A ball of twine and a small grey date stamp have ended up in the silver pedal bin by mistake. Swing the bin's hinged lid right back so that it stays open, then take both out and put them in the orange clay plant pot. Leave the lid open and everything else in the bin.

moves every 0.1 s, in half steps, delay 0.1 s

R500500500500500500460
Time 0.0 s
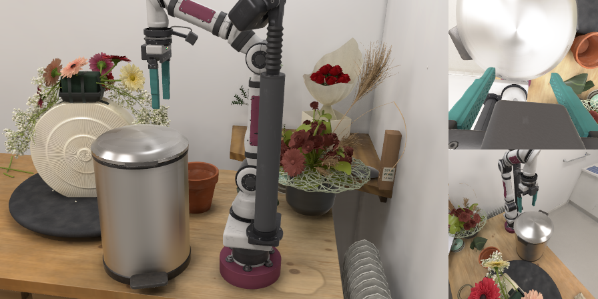C522 R462575520500600500516500599080

R501508484501504501460
R502522460504510504460
R505534438507518507460
R506540422510526513460
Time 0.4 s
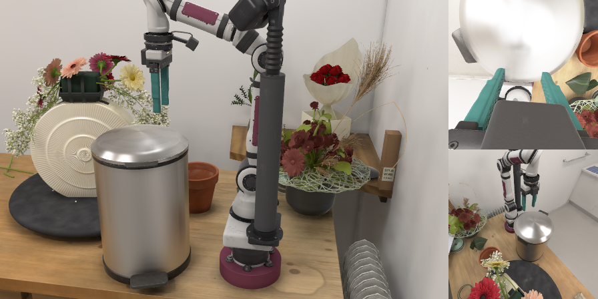C522 R462578514498600503521498598046

R506542414513532515462
R506542411511532517500
R506542416512530520500
R506540422512528523500
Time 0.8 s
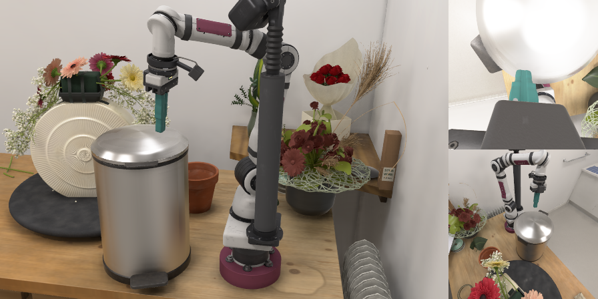C522 R463587497489598515542491590000

R503538425512528525500
R503540425512526525500
R502542429513524527500
R499540441514520528500
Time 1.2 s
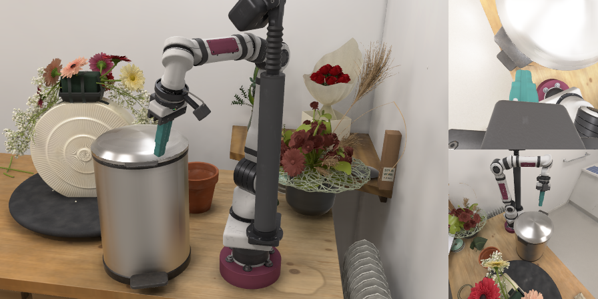C522 R464595481476593529561491579000

R495536459516518530500
R494532477516516530500
R491530494517514528500
R487528507519512530500
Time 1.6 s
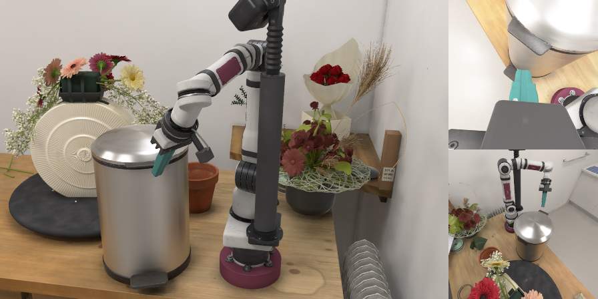C522 R463603474462581545572496569000

R480528520514508522500
R472528531507504513500
R468524536
R468518536
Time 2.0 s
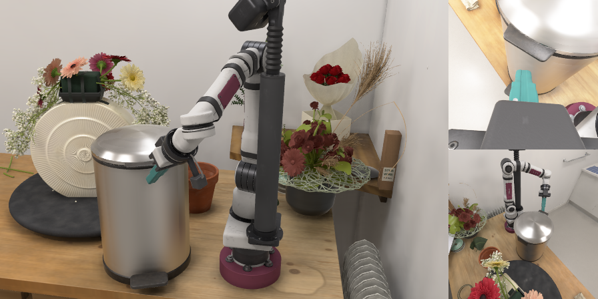C522 R458609479454570554576500565000

R476512527
hold
hold
R500496500
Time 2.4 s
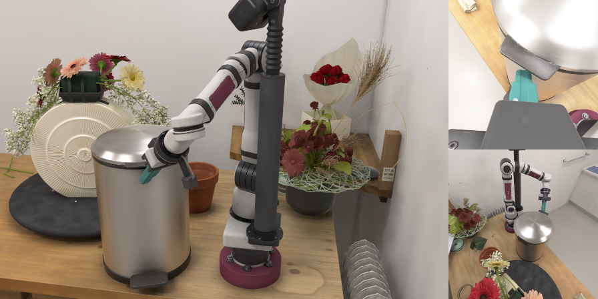C522 R454611483454571554576500565000

R500476500
R500452500
R500430503504502504500
R497414509511506508500
